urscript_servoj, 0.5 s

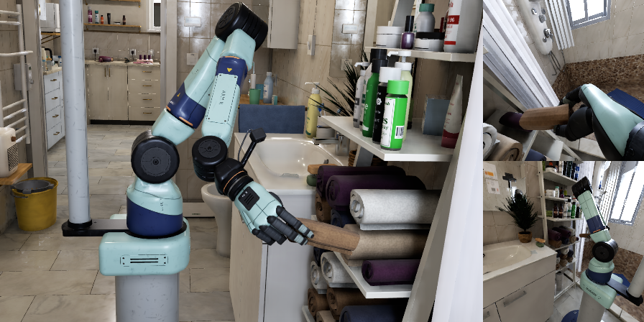R joints -5 33 -78 137 -48 -52 120, 316 -360 111, 79 -1 -61, -1 -100 0, 26, tips 13 21 126, 24 64 127, 7 61 128, -10 41 65, -22 39 59. Camera 84 -1227 472, 12 96 -25, 99 -12 4
servoj([-0.0849, 0.5846, -1.3556, 2.3856, -0.8446, -0.9059, 2.1028])
rq_move(186)
set_thumb([0.013, 0.021, 0.126])
set_index([0.024, 0.064, 0.127])
set_middle([0.007, 0.061, 0.128])
set_ring([-0.010, 0.041, 0.065])
set_little([-0.022, 0.039, 0.059])

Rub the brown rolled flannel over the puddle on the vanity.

servoj([-0.8002, 0.6832, -1.6603, 2.4867, -0.4659, -0.2459, 2.1547])
rq_move(227)
set_thumb([0.015, 0.032, 0.124])
set_index([0.023, 0.057, 0.125])
set_middle([0.006, 0.055, 0.125])
set_ring([-0.010, 0.041, 0.064])
set_little([-0.022, 0.040, 0.059])
